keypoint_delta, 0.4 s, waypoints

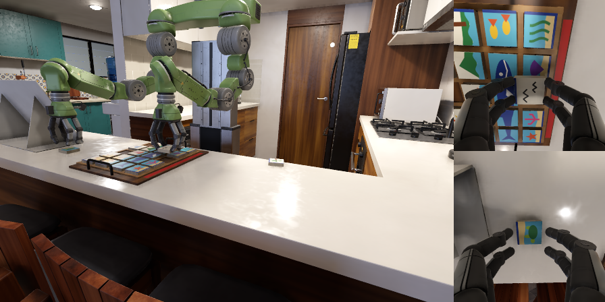R -608 219 916, 0 100 0, 90 0 -43, 53, tips 19 -34 147, 18 34 146, -18 34 146, -18 -35 147. L -201 212 835, 1 100 0, 90 -1 -43, 46, tips 18 31 146, 18 -31 146, -18 -31 146, -18 31 146. Base. Camera 1225, 1 26 97, 100 -2 0

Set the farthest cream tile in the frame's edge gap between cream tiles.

R499500500496500502504500498t500500500i500500500m500500500r500500500 L377500535490499500518501488t500484495i500523493m500523493r500477493 B500500500
